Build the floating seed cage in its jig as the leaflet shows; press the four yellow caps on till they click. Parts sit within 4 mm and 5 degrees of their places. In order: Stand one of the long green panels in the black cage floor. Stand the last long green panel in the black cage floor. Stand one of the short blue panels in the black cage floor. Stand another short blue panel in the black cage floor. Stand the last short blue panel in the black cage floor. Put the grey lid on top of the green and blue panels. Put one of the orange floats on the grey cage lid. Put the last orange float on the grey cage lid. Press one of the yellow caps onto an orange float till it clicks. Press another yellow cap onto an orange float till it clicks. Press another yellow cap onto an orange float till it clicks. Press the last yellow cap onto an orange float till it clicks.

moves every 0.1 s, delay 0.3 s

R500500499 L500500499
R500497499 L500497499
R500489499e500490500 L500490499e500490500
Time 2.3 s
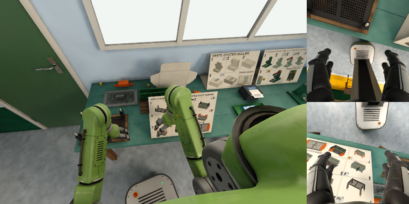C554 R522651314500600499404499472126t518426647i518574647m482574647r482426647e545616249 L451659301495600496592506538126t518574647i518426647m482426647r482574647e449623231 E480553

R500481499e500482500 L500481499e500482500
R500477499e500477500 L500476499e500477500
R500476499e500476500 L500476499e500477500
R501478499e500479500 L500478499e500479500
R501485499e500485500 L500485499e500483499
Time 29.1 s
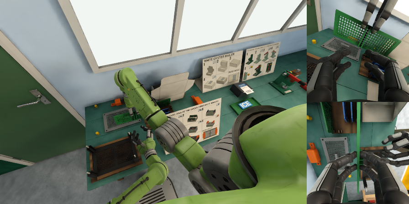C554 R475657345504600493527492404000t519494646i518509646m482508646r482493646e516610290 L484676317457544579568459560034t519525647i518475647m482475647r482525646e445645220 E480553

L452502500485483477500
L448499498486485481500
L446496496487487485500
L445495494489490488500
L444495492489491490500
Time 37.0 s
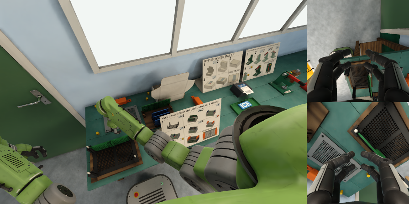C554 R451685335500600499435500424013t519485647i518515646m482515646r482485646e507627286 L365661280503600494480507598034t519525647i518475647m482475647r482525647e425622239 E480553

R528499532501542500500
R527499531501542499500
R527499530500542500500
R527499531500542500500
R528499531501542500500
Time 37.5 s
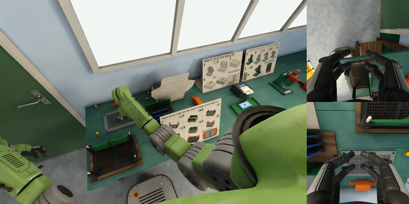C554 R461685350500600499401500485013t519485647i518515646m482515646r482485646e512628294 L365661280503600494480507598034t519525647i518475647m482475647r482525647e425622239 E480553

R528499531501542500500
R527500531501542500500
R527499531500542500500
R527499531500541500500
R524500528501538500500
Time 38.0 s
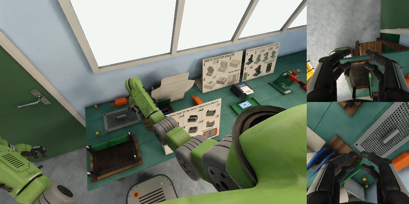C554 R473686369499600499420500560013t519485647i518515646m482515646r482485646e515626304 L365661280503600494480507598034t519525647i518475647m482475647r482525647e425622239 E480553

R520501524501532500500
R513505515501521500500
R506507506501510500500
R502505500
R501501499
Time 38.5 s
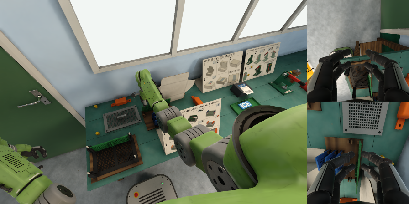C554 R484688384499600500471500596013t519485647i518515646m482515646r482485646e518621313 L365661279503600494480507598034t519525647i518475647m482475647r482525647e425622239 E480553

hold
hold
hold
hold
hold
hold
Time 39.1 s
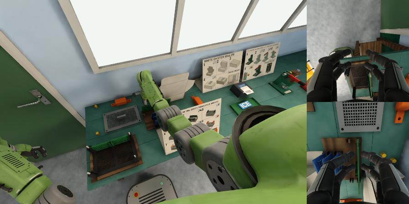C554 R484688385499600500472499596013t519485647i518515646m482515646r482485646e518621313 L365661280503600494480507598034t519525647i518475647m482475647r482525647e425622239 E480553

hold
R501503499
R500508499
R501515500
R502520500500501501500
R502517499
R501511498
R501504498
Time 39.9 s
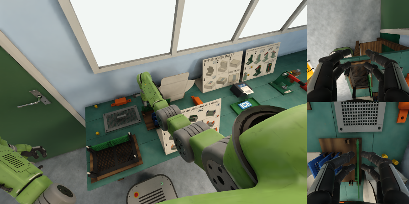C554 R484696385499600500473500596013t519485647i518515646m482515646r482485646e518621315 L365661280503600494480507598034t519525647i518475647m482475647r482525647e425622239 E480553

hold
R501499499
hold
Rt500503500i500498500m500499500r500502500
Rt500505500i500495500m500496500r500504500
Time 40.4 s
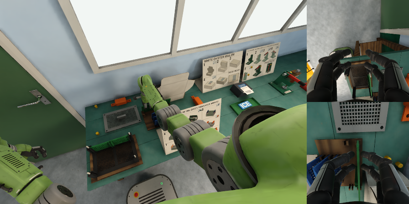C554 R484698385498600500473499596013t519485647i518515646m482515646r482485646e518621315 L365661280503600494480507598034t519525647i518475647m482475647r482525647e425622239 E480553

hold
Rt500505500i500495500r500504500
Rt500505500i500495500m500496500r500504500
Rt499500500i500499500r500504501
Rt500499500m500496501r500504501
R501496499t500503499i500497499m500499500r500501500
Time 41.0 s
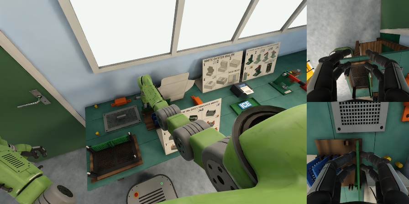C554 R484698385498600500473499596003t519491647i518510647m482511646r482490646e518621315 L365661280503600494480507598034t519525647i518475647m482475647r482525647e425622239 E480553

R501490500t500513495i500484493m500487494r500514493
R501482500t500521489i500472484m500474484r500526483
R502476499t500525485i500464477m500466478r500534477
R502473499m500468479r500532479
R502473499r500531480
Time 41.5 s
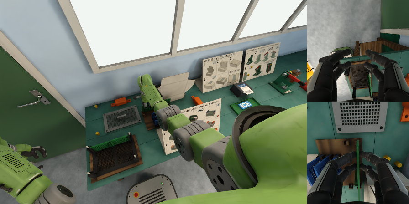C554 R484694385498600500473499596000t518493647i518509647m482509646r482493646e518622314 L365661279503600494480507598034t519525647i518475647m482475647r482525647e425622239 E480553

R501480499
R500487499
R500494499
R501497499
hold
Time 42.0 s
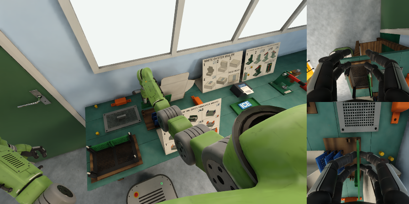C554 R484683385498600500473499596000t518493646i518509646m482509646r482493646e518621314 L365661280503600494480507598034t519525647i518475647m482475647r482525647e425622239 E480553

hold
hold
R500496495500497499500
R498493489500494499500
R497487476500489500500
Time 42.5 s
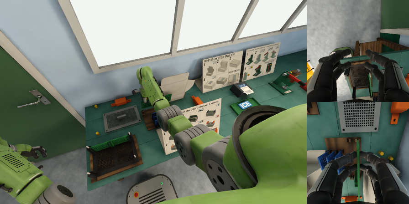C554 R484682385498600500473499596000t518493646i518509646m482509646r482493646e518621313 L365661280503600494480507598034t519525647i518475647m482475647r482525647e425622239 E480553

R498481463500483500500
R500479456500479499500
R500479454500477499500
R499480455499474499500
R498482456499472499500
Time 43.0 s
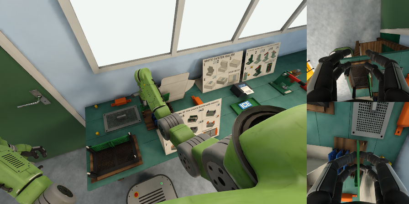C554 R483674367499600501447499585000t518494646i518509646m482508646r482493646e520627302 L365661279503600494480507598034t519525647i518475647m482475647r482525647e425622239 E480553

R496484457499470499500
R495486458498469499500i500465476m500469480r500530481
R493488458498467499500
R492489458499465500500
R490490459499464500500
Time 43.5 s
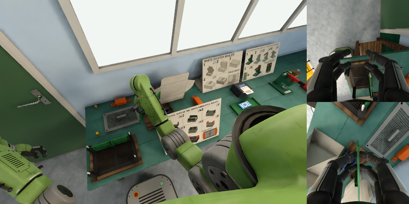C554 R481666345499600500414499550000t518494646i518509646m482508646r482493646e524628285 L365661280503600494480507598034t519525647i518475647m482475647r482525647e425622239 E480553

R489491460499463500500
R489493463499462499500
R489495465499462499500
R488496466500461500500
R488496468500461500500
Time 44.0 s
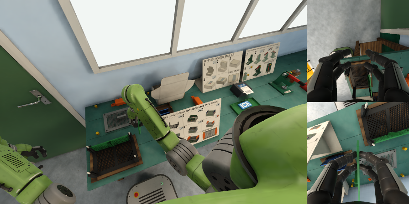C554 R477660321500600499402500478000t518493646i518509646m482508646r482493646e528624273 L365661280503600494480507598034t519525647i518475647m482475647r482525647e424622240 E480553

R488497468499461500500
R488499468499462500500
R488500469500462500500e504492491 Le500501500
R488500470500461500500e503496492
R488501469499461501500e503499493
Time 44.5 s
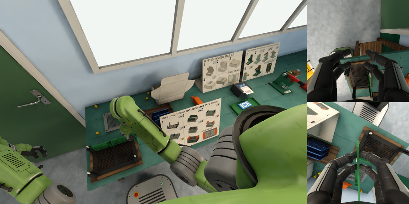C554 R473659306501600499436500423000t518493646i518509646m482508646r482493646e531620266 L365661280503600494480507598034t519525647i518475647m482475647r482525647e424622240 E480553

R490502469499462501500e502503494
R491502470499463500500
R493503472499466500500
R496502480500476501500
R498502489500486501500
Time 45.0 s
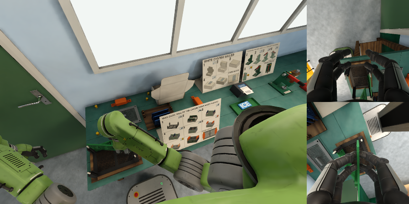C554 R468661292502600500503500400000t518493646i518508646m482508646r482493646e532619263 L365662280503600494480507598034t519525647i518475647m482475647r482525647e424623240 E480553

R500501495m500469481r500529482
hold
hold
hold
hold
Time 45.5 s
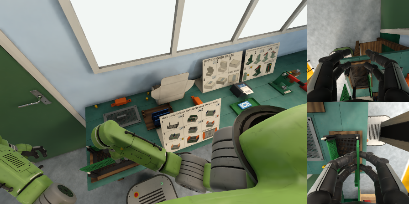C554 R466662287502600500527499404000t518493646i518508646m482508646r482493646e532619261 L365662280503600494480507598034t519525647i518475647m482475647r482525647e424623240 E480553

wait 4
R501502500500499501500
R501504500499499502500
R501507501499500503500
R501510501499500503500
R501515501
R501520501
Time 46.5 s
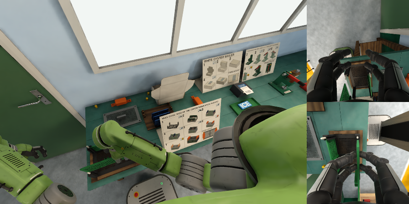C554 R466664287499600499528499404000t518493646i518508646m482508646r482493646e533621261 L365662280503600494480507598034t519525647i518475647m482475647r482525647e424623240 E480553

R501522500
R501521499
R501520499
R501520499
R501524499
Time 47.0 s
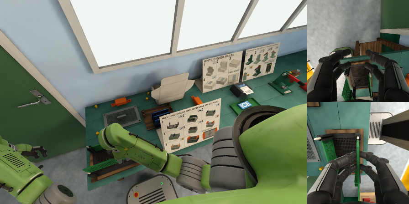C554 R466675288498600498528499404000t518493646i518508646m482508646r482493646e534627261 L365662280503600494480507598034t519525647i518475647m482475647r482525647e424623240 E480553

R500530498t500524485i500464476m500470482r500528484
R498538496t500524486i500466479m500470482r500531480
R498549496
R500545498t499523487i500469482r500530481
R496500502500500500500
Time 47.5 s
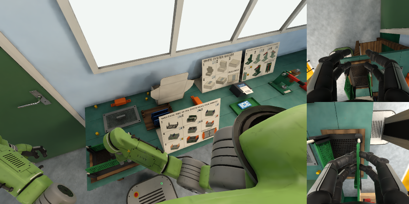C554 R463685289496600499528500404000t519494645i518507644m482506643r482493645e532632261 L364661280503600494480506598034t519525647i518475647m482475647r482525647e422623241 E480553

hold
hold
hold
R499498499
hold
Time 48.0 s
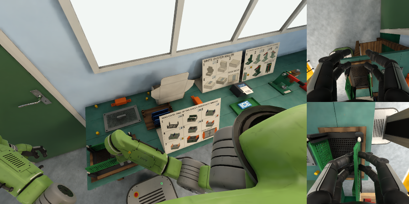C554 R465687288496600499528500404000t519493646i518507644m482506644r482493645e536632260 L365662280503600494480507598034t519525647i518475647m482475647r482525647e425623240 E480553

Rt500524486i500469481r500532479
R499498499501500500500
R500497498503500500500
R500496496505500501500
R500496495505500501500
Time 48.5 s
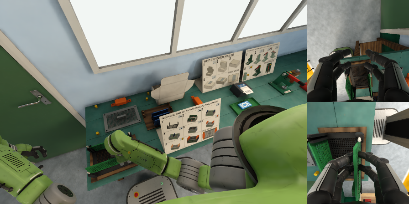C554 R464687288496600500528501404000t519493646i518507644m482506644r482493645e535632261 L365662280503600494480507598034t519525647i518475647m482475647r482525647e424623240 E480553

R500496495504500501500
R500497496503500500500
hold
hold
hold
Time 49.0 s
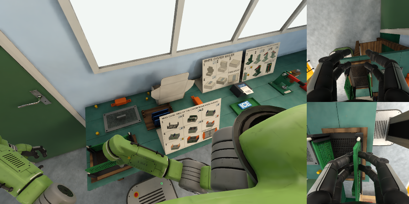C554 R464686287496600507528508404000t519493646i518507644m482506644r482493645e537632259 L365662280503600494480507598034t519525647i518475647m482475647r482525647e424623240 E480553

hold
hold
R500501499
R500503499
R500505499501499501500
R500507499
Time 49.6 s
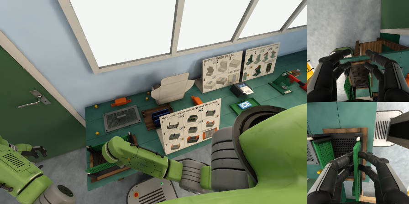C554 R464686287497600508528508404000t519493646i518507644m482506644r482493645e537632259 L365662280503600494480507598034t519525647i518475647m482475647r482525647e424623240 E480553

R500509499
R501509499
R501511499t499523486i500469482m500471482
R501513499501500501500
R501516499
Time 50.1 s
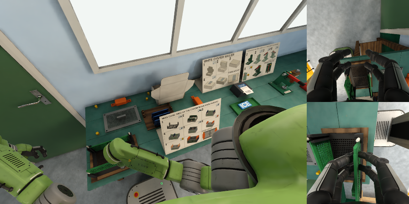C554 R464690287496600509529509405000t519493646i518507644m482506644r482493645e538634259 L365662280503600494480507598034t519525647i518475647m482475647r482525647e424623240 E480553

R500517499
R500518499500500500500
R500518499
R500514499
R500508499
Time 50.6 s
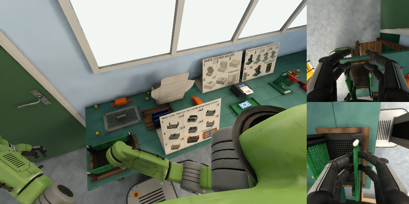C554 R464699287496599509528510405000t519493646i518506645m482506644r482493645e538637259 L365662280503600494480507598034t519525647i518475647m482475647r482525647e424623240 E480553

R500504499
hold
hold
R501501499
R501502499
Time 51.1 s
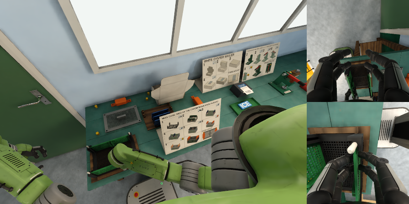C554 R464704287496599510528510405000t519493646i518506645m482506644r482493645e538638259 L365662280503600494480507598034t519525647i518475647m482475647r482525647e424623240 E480553

R501503499
hold
R500504499
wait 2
Rt500512494i500484492m500484492r500518491
Rt500501500i500499500m500499500r500501500
Rt500499500i500501500m500501500r500499500
Rt500499500i500501500m500501500r500499500
Rt500498499i500502500m500502500r500499499
Rt500498500i500502500m500502500r500498500
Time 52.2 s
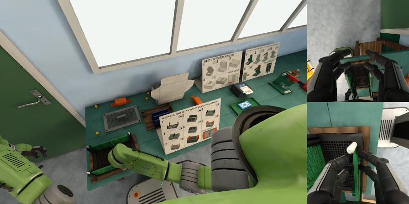C554 R464704287496599510528510405000t519491647i518508645m482507644r482491646e537638259 L365662280503600494480507598034t519525647i518475647m482475647r482525647e424623240 E480553

Rt500490500i500510501m500511501r500491500
Rt500485500i500516501m500518502r500485501
Rt500484500i500517501m500518502r500484501
Rm500511501
hold
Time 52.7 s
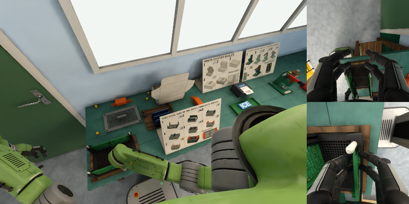C554 R464705287496599509528510405018t519482647i518516646m482516645r482483646e538638259 L365662280503600494480507598034t519525647i518475647m482475647r482525647e424623240 E480553

hold
Rm500501500
hold
hold
hold
hold
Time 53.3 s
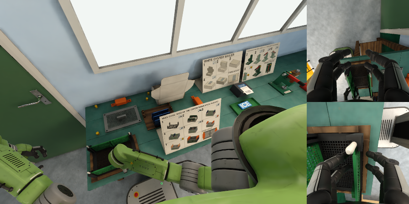C554 R465705286496599509528510405040t519472647i518528646m482528646r482472647e538638259 L365662280503600494480507598034t519525647i518475647m482475647r482525647e424623240 E480553

R502500499
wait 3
R502492500
R502481500
R501465499
R500454499
R500461499
R501474499
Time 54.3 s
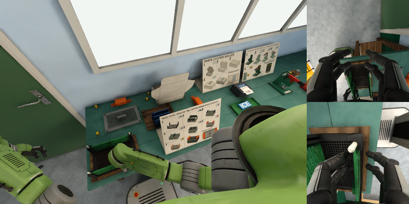C554 R465700287496599509528510405040t519472647i518528646m482528646r482472647e539636259 L365662280503600494480507598034t519525647i518475647m482475647r482525647e424623240 E480553

R501488499
R501496499
hold
hold
R503492507t500506500i500495500m500495500r500506500
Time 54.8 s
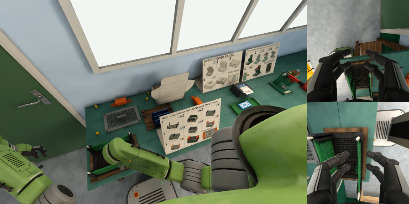C554 R465685286496599509528510405040t519472647i518528646m482528646r482472647e538633259 L365662280503600494480507598034t519525647i518475647m482475647r482525647e424623240 E480553

R506485518t500511500i500489500m500489500r500511500
R511484537499500499500t500512500i500489500m500489500r500512500e494490505
R517487553t500505500i500489500m500489500r500507500
R521492563499500499500t500505500i500495500m500495500r500506500
R524497565499501499500t500501500i500499500m500499500r500501500
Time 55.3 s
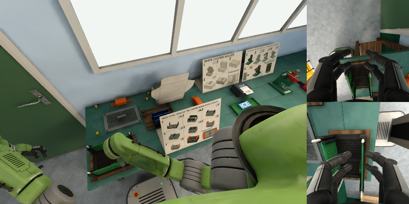C554 R468681298497600508529509405020t519483647i518519646m482519646r482482647e537632260 L365663280503600494480507598034t519525647i518475647m482475647r482525647e424624240 E480553

R527498564499501499500t500507498i500493497m500494497r500509497
R529498561499500499500t500502500i500498500m500498500r500502500
R531498557499500498500t500505498i500493498m500493498r500507497
R533498554t500508497i500488496m500488496r500512495
R535499551500500499500t500499501i500502501m500501501r500498501
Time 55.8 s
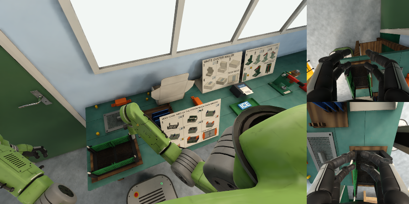C554 R481679331498600504528505404008t519488646i518512645m482512645r482488646e531629270 L365663280503600494480507598034t519525647i518475647m482475647r482525647e425624240 E480553

R537501548499500499500i500505502m500505502
R539502545
R539501543500501498500
R541500540499501498500
R540501536
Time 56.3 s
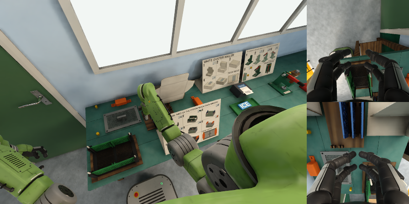C554 R500680357499600501528501404009t519487647i518513646m482513646r482487646e529625285 L365663280503600494480507598034t519525647i518475647m482475647r482525647e425624239 E480553

R533510526500500499500
R523519516
R511520507
R503516501
R500509498
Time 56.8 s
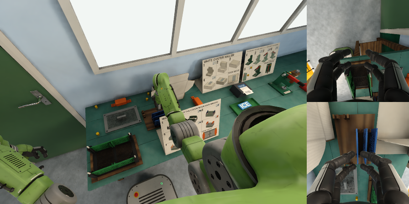C554 R517685372501600499527499404010t519487647i518513646m482513646r482487647e532623297 L365663280503600494480507598034t519525647i518475647m482475647r482525647e424624239 E480553

hold
R500499499500500500500
hold
hold
hold
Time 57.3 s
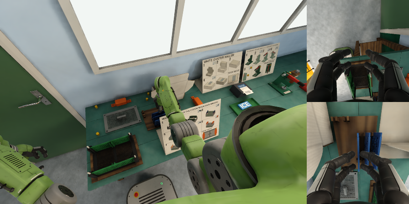C554 R517688372502600500527499404010t519487647i518513646m482513646r482487647e532624297 L365663280503600494480507598034t519525647i518475647m482475647r482525647e425624239 E480553

hold
R501504498e500507500
R501509498e500508499
R501516498
R501520500
R501519499
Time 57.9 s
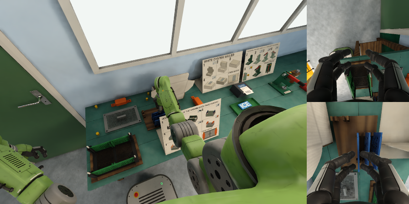C554 R517689372502600499527499404010t519487647i518513646m482513646r482487647e532625297 L365661280503600494480507598034t519525647i518475647m482475647r482525647e424623239 E480553

R501513499
R501506499
hold
hold
hold
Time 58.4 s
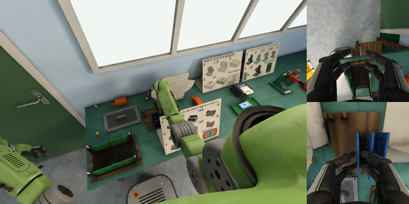C554 R517697372502600499527499404010t519487647i518513646m482513646r482487647e532627297 L365661280503600494480507598034t519525647i518475647m482475647r482525647e424623239 E480553

hold
Rt500506500i500496500m500496500r500505500
hold
Ri500495500m500496500r500505500
Rt500501500i500495500m500496500r500505500
R501496499t500502499i500498499m500499499r500502499
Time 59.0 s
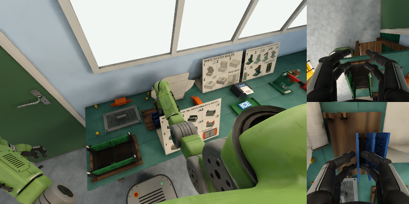C554 R517697372502600500527499404007t519490647i518512646m482512646r482488647e532627297 L365661280503600494480507598034t519525647i518475647m482475647r482525647e424623239 E480553

R501491498t500511495i500486493m500486494r500514493
R501479499t500521489i500474485m500474485r500526484
R501465499t500525485i500467479m500467479r500533478
R496454496500502500500i500467479r500532479
R489451490500505500500
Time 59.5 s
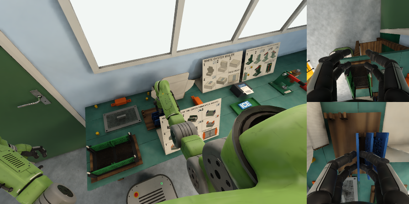C554 R517695371502600500527499404001t519492647i518509646m482510646r482492646e532626297 L365661280503600494480507598034t519525647i518475647m482475647r482525647e424623239 E480553

R478451481500510500500r500531480
R465452472499515500500
R456461466499519500500
R452474462499520500500
R451486460499521500500
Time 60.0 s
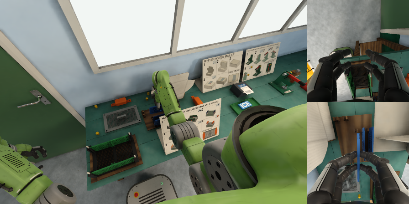C554 R507668364501600501514501401000t519494646i518509646m482509645r482493645e530620292 L365661280503600494480507598034t519525647i518475647m482475647r482525647e424623239 E480553

R451494460499521500500
R452498461499521501500
R453498461499520501500
R453498461499520501500e483498491
R454498460499521501500e482497491
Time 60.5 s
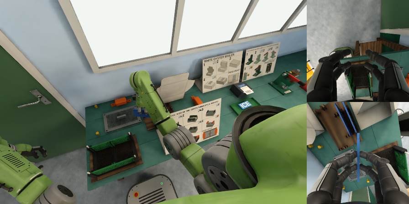C554 R484660345502600501479501402000t519494646i518509646m482509645r482493645e522620285 L365662280503600494480507598034t519525647i518475647m482475647r482525647e425623240 E480553

R454499459499521501500e480500492
R454501460499520501500e478502494
R453501461499520501500e475498493
R452500460500521501500
R452499460500520501500
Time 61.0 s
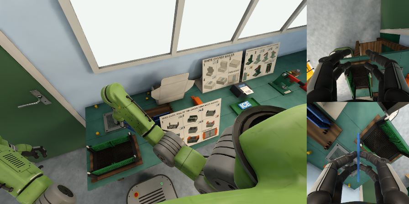C554 R457660323501600500444500417000t519494646i518509646m482509645r482493645e512620280 L365661280503600494480507598034t519525647i518475647m482475647r482525647e425623240 E480553

R453500460500520501500
R453500461500521501500
R452499461500521501500
R455499462500519502500
R460500466500517502500
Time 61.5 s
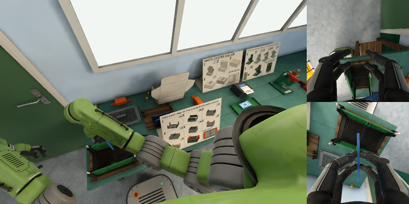C554 R430660301502600499417501444000t519494646i518509646m482509645r482493645e495618276 L365661280503600494480507598034t519525647i518475647m482475647r482525647e425622240 E480553

R470503474499513502500
R484507486499508502500
R495508495t499522487i500466478m500469481
hold
hold
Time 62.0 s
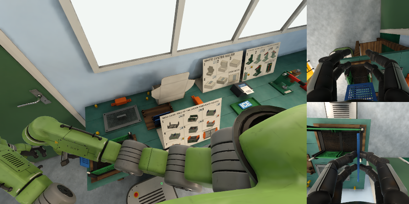C554 R408662285501600499404501472000t519494646i518509646m482509645r482493645e482614272 L366661280503600494480507598034t519525647i518475647m482475647r482525647e425622240 E480553

hold
hold
hold
hold
R502499499
